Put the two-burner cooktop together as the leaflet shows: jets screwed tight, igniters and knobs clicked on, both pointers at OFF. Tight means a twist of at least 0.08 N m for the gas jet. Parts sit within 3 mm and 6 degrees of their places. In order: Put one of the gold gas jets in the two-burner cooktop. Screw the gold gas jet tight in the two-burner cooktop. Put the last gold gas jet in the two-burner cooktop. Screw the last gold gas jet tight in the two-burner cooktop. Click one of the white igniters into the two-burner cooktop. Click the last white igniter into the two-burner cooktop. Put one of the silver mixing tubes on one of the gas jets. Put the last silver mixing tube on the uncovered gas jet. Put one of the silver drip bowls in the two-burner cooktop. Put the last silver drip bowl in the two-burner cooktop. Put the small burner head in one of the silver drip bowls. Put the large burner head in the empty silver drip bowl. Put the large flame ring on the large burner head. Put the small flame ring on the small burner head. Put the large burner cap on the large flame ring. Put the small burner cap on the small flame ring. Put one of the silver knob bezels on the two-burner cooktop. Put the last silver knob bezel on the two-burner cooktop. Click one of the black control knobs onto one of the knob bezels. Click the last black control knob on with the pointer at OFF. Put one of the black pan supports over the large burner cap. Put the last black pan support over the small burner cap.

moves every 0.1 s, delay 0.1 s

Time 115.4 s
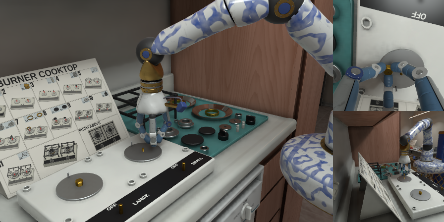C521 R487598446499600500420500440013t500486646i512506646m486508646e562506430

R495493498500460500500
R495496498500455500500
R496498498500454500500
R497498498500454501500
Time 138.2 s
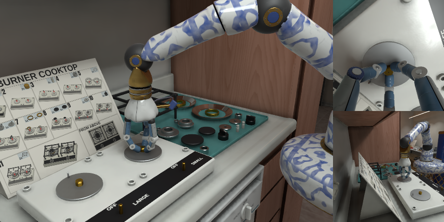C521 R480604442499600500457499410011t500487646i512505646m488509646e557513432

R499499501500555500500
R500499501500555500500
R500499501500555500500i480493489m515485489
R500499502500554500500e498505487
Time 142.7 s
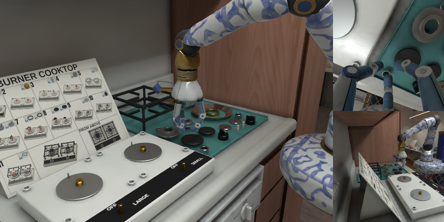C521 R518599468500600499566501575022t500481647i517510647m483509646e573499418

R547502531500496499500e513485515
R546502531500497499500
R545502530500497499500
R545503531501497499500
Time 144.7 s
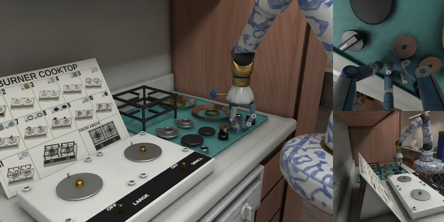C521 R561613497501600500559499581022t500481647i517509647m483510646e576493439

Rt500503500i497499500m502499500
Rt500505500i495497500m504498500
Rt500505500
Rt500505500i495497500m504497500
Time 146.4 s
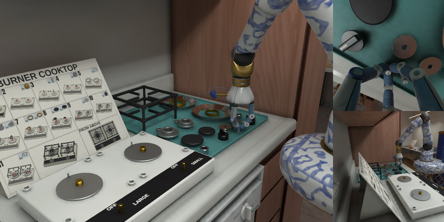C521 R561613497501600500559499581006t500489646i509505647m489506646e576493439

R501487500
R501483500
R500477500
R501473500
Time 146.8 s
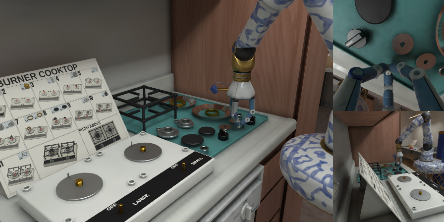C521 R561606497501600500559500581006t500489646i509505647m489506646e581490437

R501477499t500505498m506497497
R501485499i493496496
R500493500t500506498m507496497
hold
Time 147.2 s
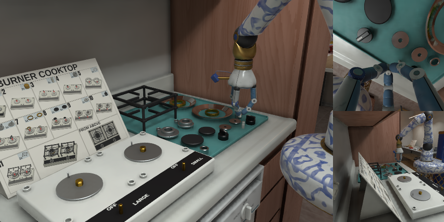C521 R561598497501600500559500581006t500489646i509505647m490506646e586487435

Ri493495496
Rt500504498i495496497m504498497
hold
Ri495497497 B500504500
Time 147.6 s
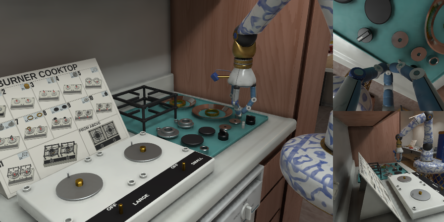C521 R561598497501600500559499581006t500489647i509505647m490506646e586487435

B500513500
B500522500
B500530500
B500537501
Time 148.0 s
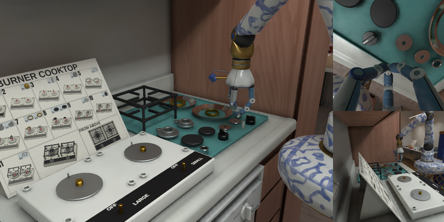C521 R557598491501600500559500581006t500489647i509505647m489506646e580487428

B500542501
B500545500
B500547500
R500499500 B500545501
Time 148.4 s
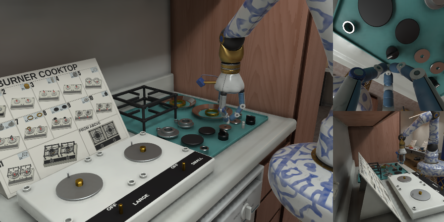C521 R545598477501600500559499581006t500489647i509505647m489506646e568487413

B500542501
B500536500
B500530500
B500521500
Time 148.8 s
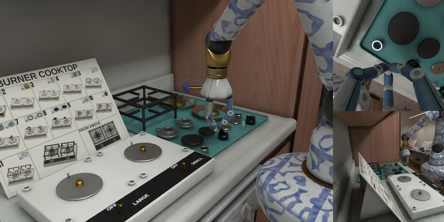C521 R533598464501600500559499581006t500489647i509505647m489506646e558487401

B500513500
hold
hold
hold
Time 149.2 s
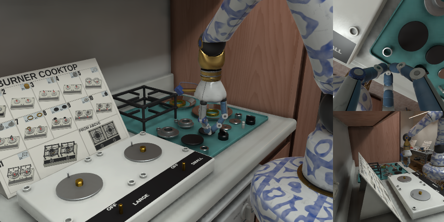C521 R530598461501600500559499581006t500489647i509505647m489506646e555487399

hold
R500496500
R499491499
R494486495
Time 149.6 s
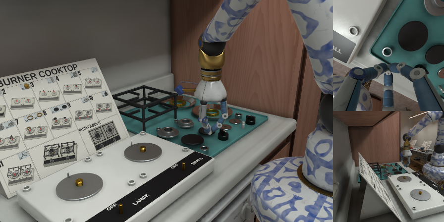C521 R530596461501600500559499581006t500489647i509505647m489506646e557486398

R486484491
R472489484
R461494478i494496497m505497498
R455498475t500505497
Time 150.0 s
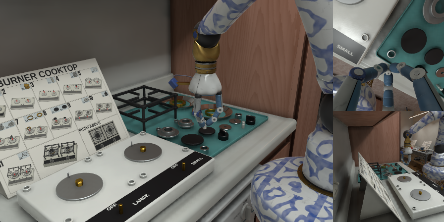C521 R522591455501600500559499581006t500489647i509505647m489506646e556487393

R454500475t500506497i493495496m506497498
R455500476
R455499476e480516486
R454499475m506496497
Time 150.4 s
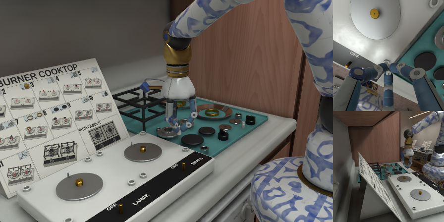C521 R502591444502600500559499581006t500490646i509505647m489506647e547493387

R454500475
R455500474
R454499474
R454499475
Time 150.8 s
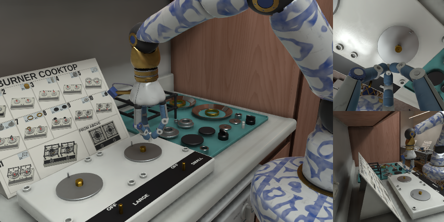C521 R482590433502600500559499581006t500490646i509505647m489506647e539502383

R454500475
R454500475e478526497
R454500475
R453500475
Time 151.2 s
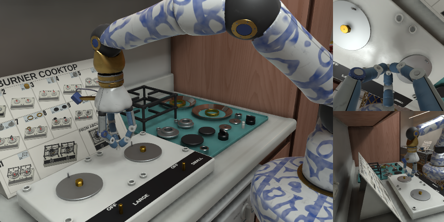C521 R462590422502600500559498581006t500490646i509505647m489506647e529513382

R453501477
R457503479
R464506481i492496496m507497496
R478511488
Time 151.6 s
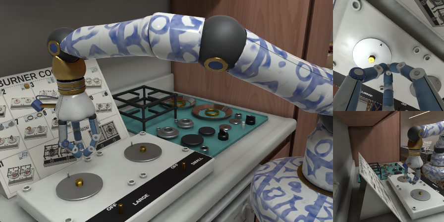C521 R443591411502600500559498581006t500490646i509505647m489505647e519528389

R490514496
R497509500t500504498i494496497m506498498
Ri495497497m505499498
hold
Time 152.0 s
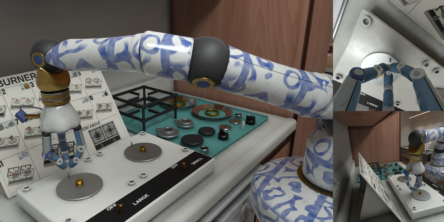C521 R439596409502600500559499581006t500490646i509506647m489506647e517531390

hold
Ri494496497m505498497
hold
R499499500
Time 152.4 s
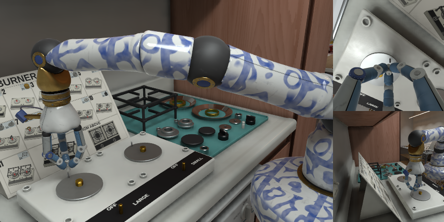C521 R439595409501600500559499581006t500490646i510506647m490506646e517531390

hold
hold
hold
R500502501t500505497i491495495m508496496
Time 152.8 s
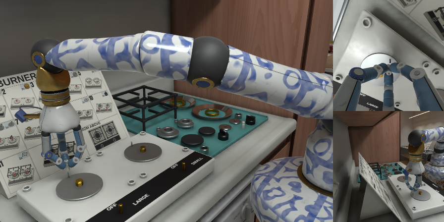C521 R438595409501600500559499581006t500490646i510506647m490506646e517532390

R499505502t500506497i490494495m508495496
R498508501
R499509500m509496496
R500510500
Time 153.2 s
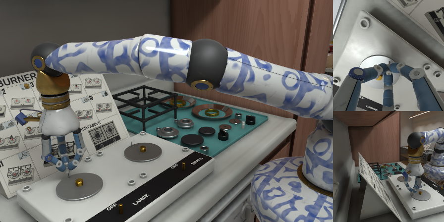C521 R438598409501600500559499581006t500490646i509505647m489506646e516533391

R500512501t500507497i490494494m511496495
R499514501t500508496i489494494m512495494
R500516501t500509496i488493493m513493493
Ri491496495
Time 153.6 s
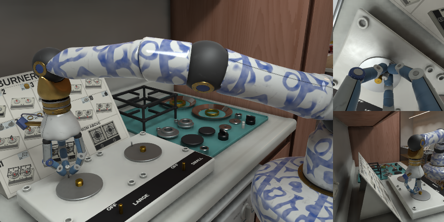C521 R438601409501600500559500581004t500489646i505502644m488507647e516533390

R500509501i491496495
Rt500510495i491496496
hold
Rt500509496i493497497m513494493
R499505501t500507497i495498499m510495495
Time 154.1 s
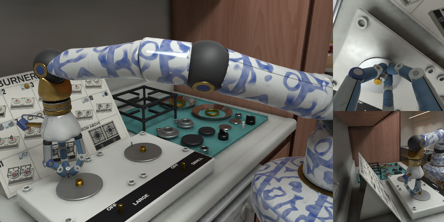C521 R438601409501600500559500581004t500489646i505502643m488506647e516533390

R499501501t500505498i497499500m508496496
R499498501t500504498i498500500m507496497
R500497501i498500500m506497497
R500497501i498500500m505497498
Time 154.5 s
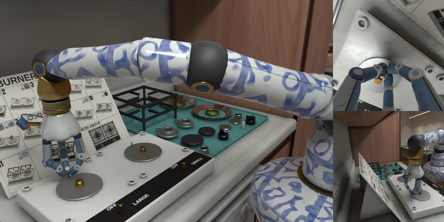C521 R438600410501600500559499581005t500488647i506502645m488507647e516533391

Rt500503499m504497498
Ri498500499m503496498
hold
Rt500504498i496498498m505496498
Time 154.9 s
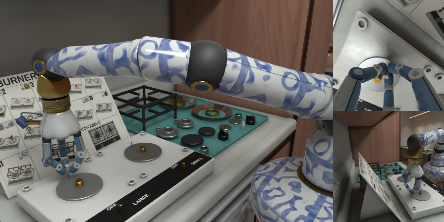C521 R438599410501600500559499581006t500488647i507503645m488507647e516533391

Rt500507496i492496495m509494495
Rt500510495i489494493m512492493
hold
Rm512491493
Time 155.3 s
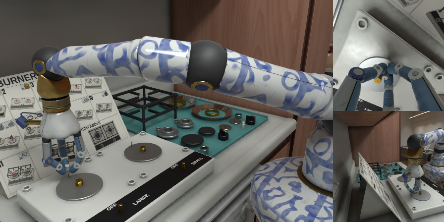C521 R438599410501600500559499581004t500489646i505501644m488508647e516533391

hold
Rm513490492
R500501500t500510495
R500504500i490496494m513489492
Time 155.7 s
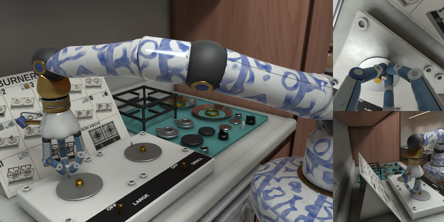C521 R438599410501600500559499581003t500489646i504501644m489507647e516533391

R501507500m513489491
R501509500t500511495i489496494m514488491
R500511500t500512494i488496493m516488490
R500511499t500513493
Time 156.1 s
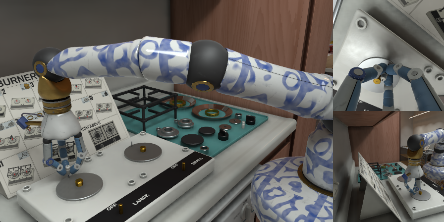C521 R438600410501600500559500581003t500489647i504500643m488506647e516533391

Ri489496494m518490489
hold
hold
R500507499t500509495i493498497m513492492
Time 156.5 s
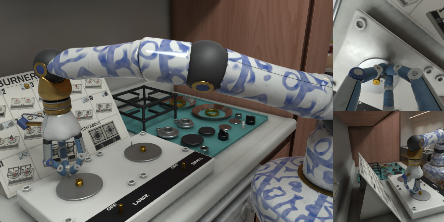C521 R438601410501600500559500581002t500490646i504500642m489507646e516533391

R500504499t500507497i495499499m510493495
R500501499t500505498i497500500m508494496
R500499499t500504498i498501500m506495497
R500497499t500504498i499501500m505495497
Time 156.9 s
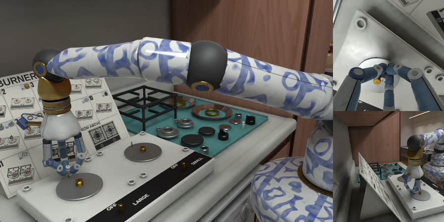C521 R438600410501600500559499581003t500489646i505501644m489508647e516533391

R500496500t500503499m504495498
Ri500502501
Rt500503499m504496498
Rt500503499m504496498
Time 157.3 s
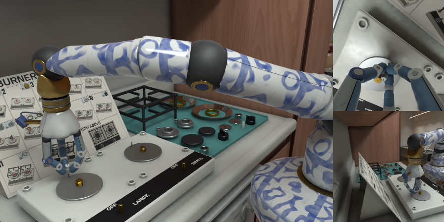C521 R438599410501600500559499581005t500489647i505501644m488508647e516533391

Rt500502499
Rt500503498i498499499m505496497
Rt500507496i494497496m509493494
Rt500509495i491495494m512491492
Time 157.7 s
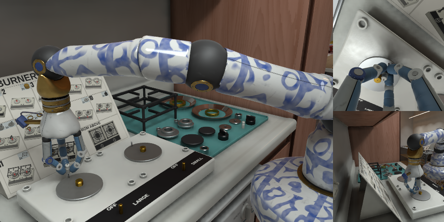C521 R438599410501600500559499581004t500488647i505502644m489508647e516533391

Rt500509496m512491493
R500499500
Rt500510495m512491493
hold
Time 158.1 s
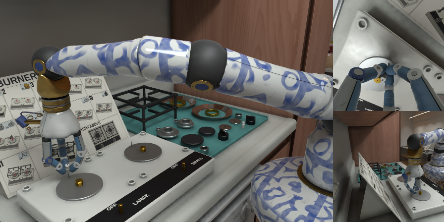C521 R438599410501600500559499581002t500489646i503500643m489508647e516533391

R501501500i492496495m513490492
R501504500
R500508499
R499509499t500508496i493498496m510490494
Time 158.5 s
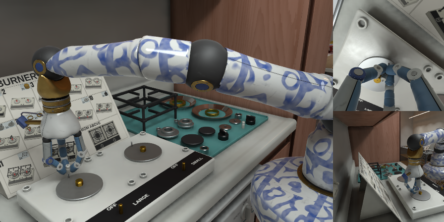C521 R438600410501600500559499581001t500490646i503499643m491508646e516533391

R499509499t500508496i493498496m509490494
R500508500t500510495i493498496m511489493
R500507500t500511494i492497495m513488491
Rt500512494i492496495m513487490
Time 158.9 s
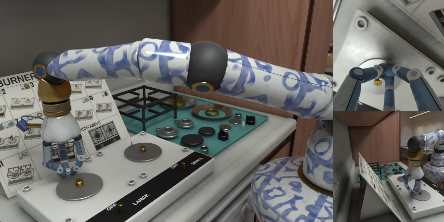C521 R438602409501600500559500581000t500490646i501499641m492507646e516534390

hold
Rt500507496i496498498m508494494
Rt500503499i501501502m502497499
hold
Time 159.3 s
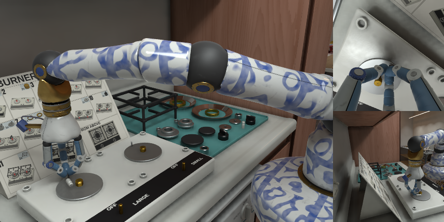C521 R438602409501600500559500581000t500490646i501500641m493506645e516534390

Rt500505498m504496498
Rt500507497i499500501m506495496
Rt500508496i498500500m507494495
Rt500509496i497499500m508493495
Ri496499499m509493494
Rt500510495i495498498m510492493
R500504501t500511494i494497497m511492492
R501500501t500509496i497499499m507494496
R501495501t500505498i501501502m503497499e500500497
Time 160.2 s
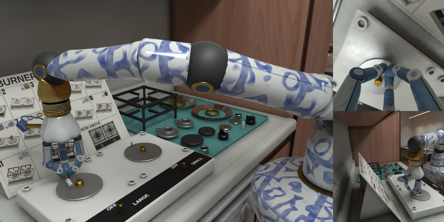C521 R438601409501600500559500581000t500490646i501500642m493505645e516534390

R501491500i500501501m504496498
R501489499t500502500i505503504m499499501
R501489499t500505500i502502504m503497500
R500492500
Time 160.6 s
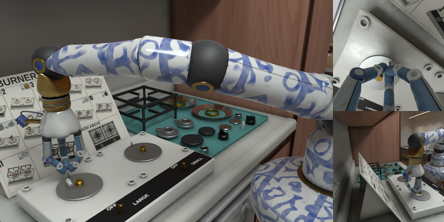C521 R438597409501600500559499581001t500489648i504502645m491506647e517532390

Rt500507499m505496499
Rt500506497i496498498m506496497
Rt500512494i489493493m513492492
Rt500516490i483489488m519489487
Rt500516491
R501500500t500515492i484490489
R502501499t500514492i485491490m517491489
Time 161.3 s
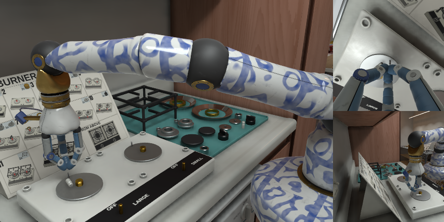C521 R438597409501600500559499581000t500493647i504503646m493503647e517532390

R503503498t500513493i486491491m516492490
R503507499
R501509500i487491491m515492490
R500510500
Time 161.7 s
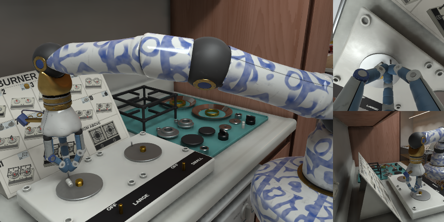C521 R439599409501600500559499581000t500493647i504503646m493503647e517532388

R500510500m515492491
R500510499t500512494i487492492
R500512500m515493491
R500512500i489493493
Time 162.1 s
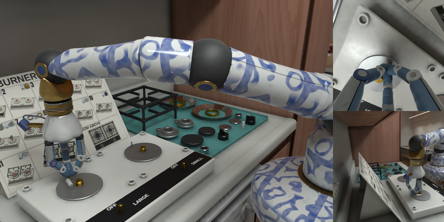C521 R439601408501600500559500581000t500492648i502502645m492502647e517532387

R499511501t500513493
hold
Ri490493494
R499509502t500514492i488492493m518493489
R499505502t500516491i487491491m519492488
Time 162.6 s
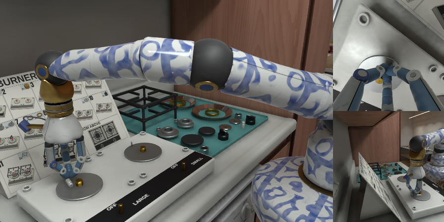C521 R439601408500600500559500581000t500492648i501502644m491502647e517532387

R498500502m520492488
R498496503
R498491503i486490490
R499489502
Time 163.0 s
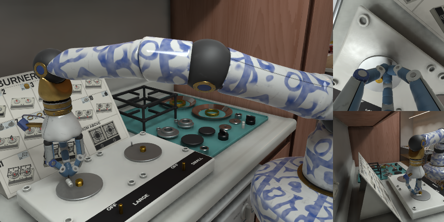C521 R439599409501600500559499581000t500493647i503503646m492502647e517532389

R499489501
hold
R500498501
hold
